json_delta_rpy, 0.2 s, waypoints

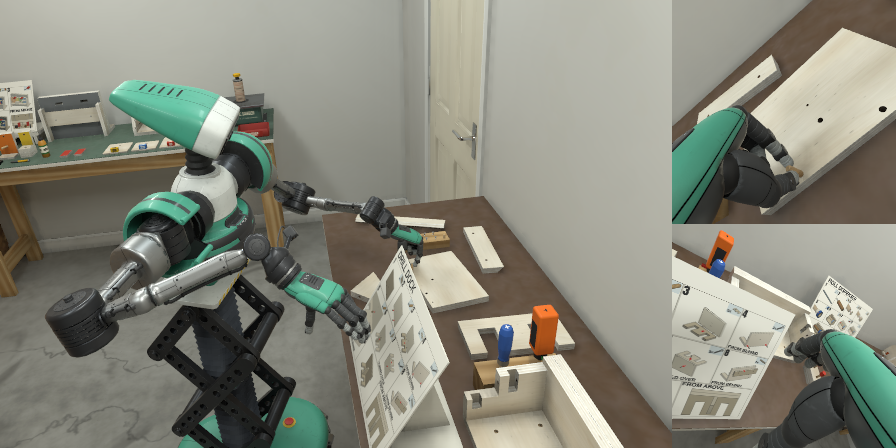R 449 -351 297, 17 -3 -99, 98 -8 17, 96, tips 15 -12 123, 21 106 124, 4 106 125, -13 107 122, -28 104 102. L 513 273 50, 3 1 -100, -94 -34 -4, 0, tips 15 -37 124, 16 -56 125, 6 -44 68, -10 -41 60, -21 -40 54. Base. Camera 699 -1136 971, -25 84 -48, 97 24 -8

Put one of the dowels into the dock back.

{"left": {"position": {"x": 0.1, "y": 0.0, "z": -2.4}, "thumb": {"thumb_x": 0.7, "thumb_y": -6.2, "thumb_z": -1.8}, "index": {"index_x": 0.9, "index_y": 5.9, "index_z": -1.9}, "middle": {"middle_x": -0.1, "middle_y": 0.1, "middle_z": -0.2}, "ring": {"ring_x": 0.0, "ring_y": -0.1, "ring_z": -0.1}, "little": {"little_x": 0.2, "little_y": 0.0, "little_z": -0.1}}, "base": {"forward": 0.1, "left": 0.1, "turn_left": 0.0}}
